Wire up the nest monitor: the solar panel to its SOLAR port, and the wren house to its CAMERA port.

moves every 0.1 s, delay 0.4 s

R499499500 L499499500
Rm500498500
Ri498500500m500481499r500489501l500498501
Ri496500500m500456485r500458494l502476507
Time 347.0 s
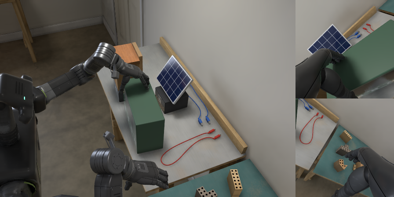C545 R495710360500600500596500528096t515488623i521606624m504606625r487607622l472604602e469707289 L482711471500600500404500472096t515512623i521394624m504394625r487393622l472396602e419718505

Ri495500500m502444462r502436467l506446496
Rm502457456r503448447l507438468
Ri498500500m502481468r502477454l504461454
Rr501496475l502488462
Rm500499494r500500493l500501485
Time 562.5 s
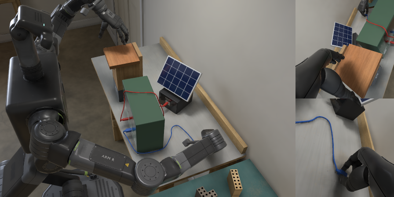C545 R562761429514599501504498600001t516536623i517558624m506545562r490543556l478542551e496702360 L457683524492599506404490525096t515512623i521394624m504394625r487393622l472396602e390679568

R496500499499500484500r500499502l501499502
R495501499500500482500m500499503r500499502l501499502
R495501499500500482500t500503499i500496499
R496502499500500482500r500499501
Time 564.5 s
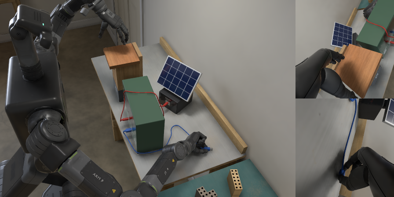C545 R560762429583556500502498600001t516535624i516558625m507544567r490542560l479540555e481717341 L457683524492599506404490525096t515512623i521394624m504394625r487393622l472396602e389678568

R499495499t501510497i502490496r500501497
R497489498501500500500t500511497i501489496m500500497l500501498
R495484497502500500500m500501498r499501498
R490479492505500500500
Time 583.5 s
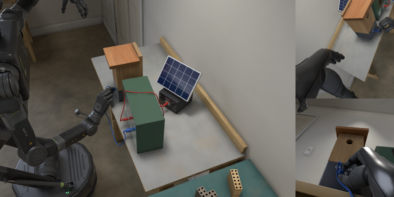C545 R450754514558500581510401493000t516536624i517558626m506545562r490542556l478542551e374758420 L401683583492599506404491525096t515512623i521394624m504394625r487393622l472396602e335679627

R505501501
hold
R506501501
hold
R506502501
hold
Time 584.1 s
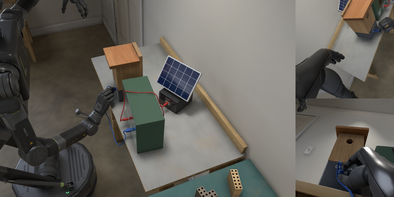C545 R451754514558500581510401493000t516536624i517558626m506545562r490542556l478542551e374758421 L401683583492599506404491525096t515512623i521394624m504394625r487393622l472396602e335679627

hold
R506501501
hold
R505501501
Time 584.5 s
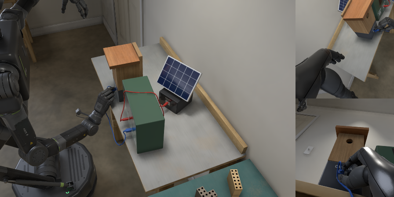C545 R451754514558500581510401493000t516536624i517558626m506545562r490542556l478542551e375758421 L401683583492599506404491525096t515512623i521394624m504394625r487393622l472396602e335679627

R503501501
R501500500
R500500500
R500500500
R499500499
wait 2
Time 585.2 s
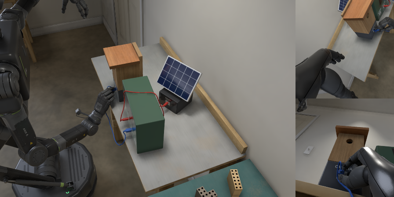C545 R451754514558500581510401493000t516536624i517558626m506545562r490542556l478542551e374758420 L402683583492599506404491525096t515512623i521394624m504394625r487393622l472396602e335679627

R501499499r500501500
Rt501511496i502488495m500500502r500500501l500499501
Rt500501499i500498498m500499507r500498506l501498505
R501500499t500495500i499505500l501498508
Rt500494500i499506500m500499509r500498508l501498507
Rt500494500i499505500
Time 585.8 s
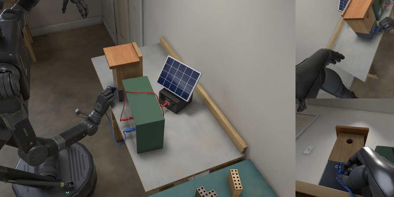C545 R451754514559501581511401493000t515536624i516558626m506545563r490543556l478542551e374758420 L402683583492599506404491525096t515512623i521394624m504394625r487393622l472396602e335678627

Rt500497500i499502500m500499504r500501503l500500502
Rm500500502r500500501l500500501
R500500498r500500501
R499500495t499499501i500499500
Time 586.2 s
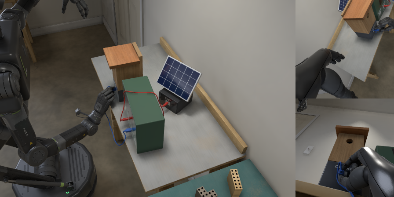C545 R451754514559501581511401493008t515531624i516563625m506543572r490540565l479539559e374758420 L402683583492599506404491525096t515512623i521394624m504394625r487393622l472396602e335678627

R498499491
R496498488t499497501i500501500
R492497485i500502500
R490496484t500499500
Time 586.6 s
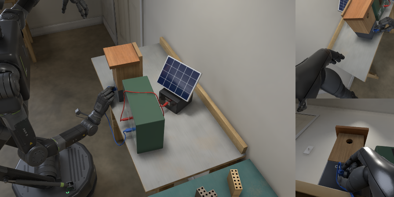C545 R450754513559501581511401493009t515530624i515564625m506543574r490540566l479539560e373757420 L402683583492599506404491525096t515512623i521394624m504394625r487393622l472396602e335678627

R494498489
R498499495
hold
hold
